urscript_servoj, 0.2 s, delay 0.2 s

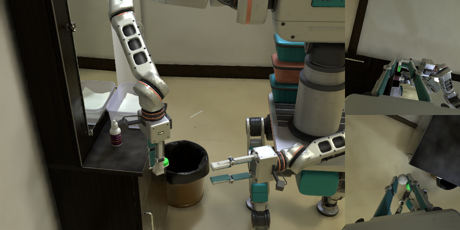R joints -18 100 -9 117 94 -58 107, 382 -533 38, -1 0 -100, -84 -54 0, 31. L joints 35 -9 -87 59 -125 -24 -110, 386 -349 22, 35 -94 0, 0 0 100, 42. Torso joints 178. Camera 1382 -346 864, -84 -11 -54, -11 99 -3
servoj([-0.3063, 1.7471, -0.1598, 2.0436, 1.6331, -1.0160, 1.8590]) # right
rq_move(200) # right
servoj([0.6053, -0.1648, -1.5099, 1.0355, -2.1834, -0.4198, -1.9175]) # left
rq_move(181) # left
set_torso([0.178])

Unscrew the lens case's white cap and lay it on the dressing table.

servoj([-0.7025, 1.9299, 0.1876, 2.0939, 1.5743, -0.9157, 2.1819]) # right
rq_move(220) # right
servoj([0.6126, -0.1655, -1.5237, 1.0311, -2.1606, -0.4314, -1.9195]) # left
set_torso([0.179])
